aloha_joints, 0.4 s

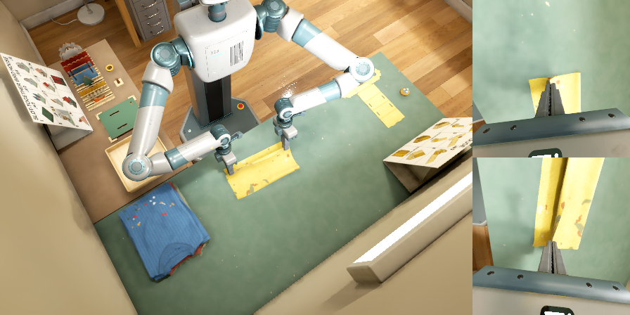R joints 75 45 -97 136 51 -86 4, 485 -179 50, 31 1 -95, 95 0 31, 2. L joints 81 32 -104 130 -126 84 13, 500 110 47, 31 0 -95, 95 1 31, 2. Torso joints 710. Base. Camera 897 -388 1452, -31 18 -94, 48 88 1
[1.414, 0.563, -1.815, 2.267, -2.202, 1.472, 0.222, 0.02, 1.301, 0.779, -1.694, 2.369, 0.890, -1.502, 0.064, 0.01, 0.710, 0.000, 0.000, 0.000]

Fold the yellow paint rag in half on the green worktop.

[1.371, 0.559, -1.846, 2.294, -2.291, 1.494, 0.265, 0.00, 1.247, 0.780, -1.727, 2.393, 0.787, -1.510, 0.100, 0.00, 0.710, 0.000, 0.000, -0.001]
